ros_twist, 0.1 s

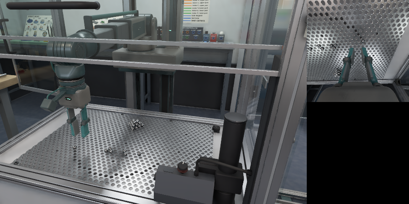R 755 54 60, 0 0 -100, 0 -100 0, 19. Camera 1221 408 382, -88 -25 -39, -27 96 0

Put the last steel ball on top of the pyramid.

twist: {linear: {x: 0.034, y: -0.027, z: -0.022}, angular: {x: 0.00, y: 0.00, z: 0.00}}
gripper: {position: 0.019}
